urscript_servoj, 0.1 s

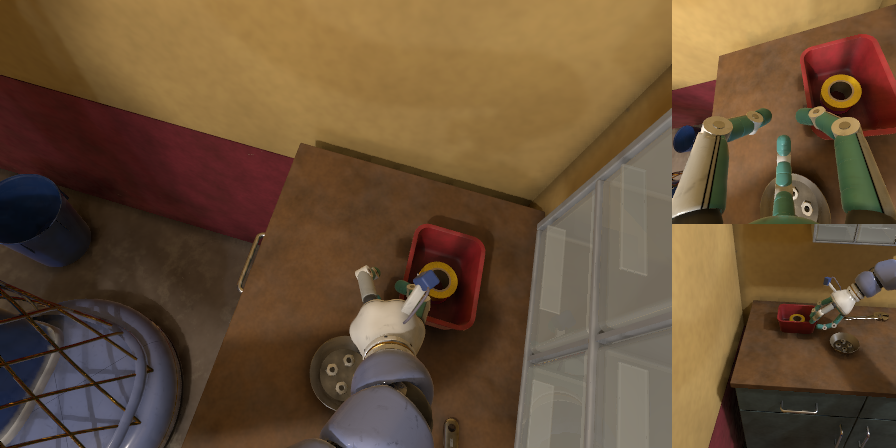R joints -6 14 -12 15 27 -31 66, 715 317 107, -10 72 -68, 72 -42 -55, 33, tips 0 -25 146, 21 12 147, -21 12 147. Torso joints 689. Camera 659 110 731, -6 41 -91, 96 28 7
servoj([-0.1071, 0.2419, -0.2134, 0.2661, 0.4784, -0.5391, 1.1538])
rq_move(196)
set_thumb([0.000, -0.025, 0.146])
set_index([0.021, 0.012, 0.147])
set_middle([-0.021, 0.012, 0.147])
set_torso([0.689])

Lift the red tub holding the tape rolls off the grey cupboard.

servoj([-0.0826, 0.2409, -0.2155, 0.2613, 0.4848, -0.5240, 1.2107])
